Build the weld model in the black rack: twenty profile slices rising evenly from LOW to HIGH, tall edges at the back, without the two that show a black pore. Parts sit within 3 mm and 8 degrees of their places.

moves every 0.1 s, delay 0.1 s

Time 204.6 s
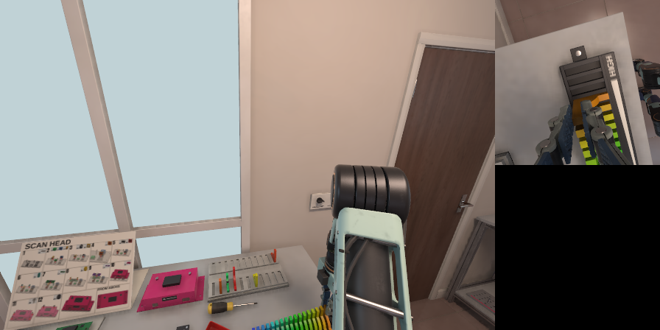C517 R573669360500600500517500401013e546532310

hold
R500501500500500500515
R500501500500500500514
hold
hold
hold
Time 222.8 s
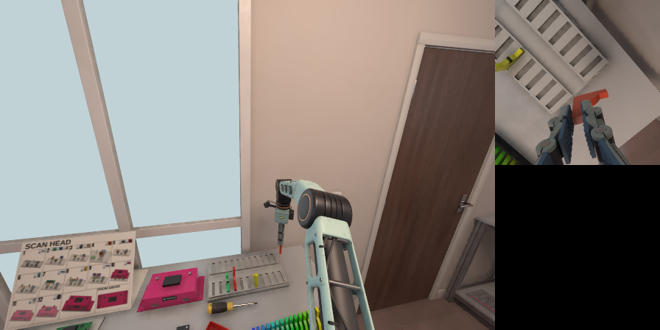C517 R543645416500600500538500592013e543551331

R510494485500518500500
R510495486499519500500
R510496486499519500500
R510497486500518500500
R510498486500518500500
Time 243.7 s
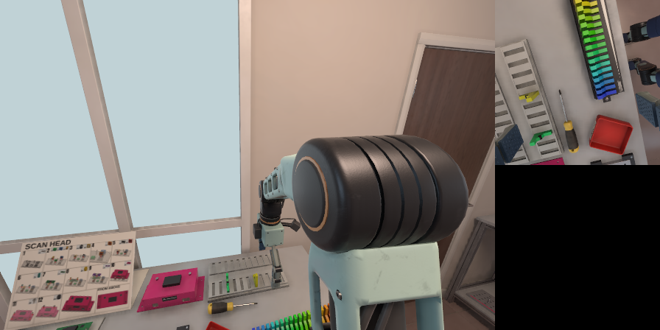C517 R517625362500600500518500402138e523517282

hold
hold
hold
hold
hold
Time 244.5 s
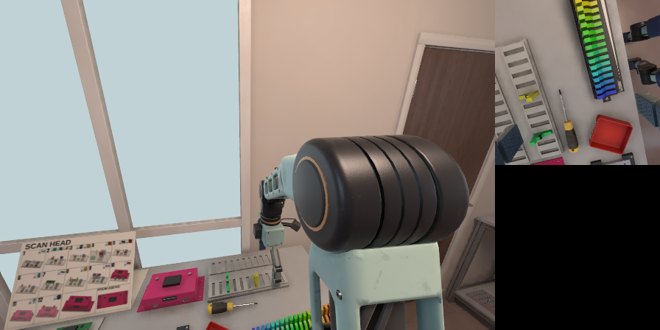C517 R517625362500600500518500402138e523517282

done
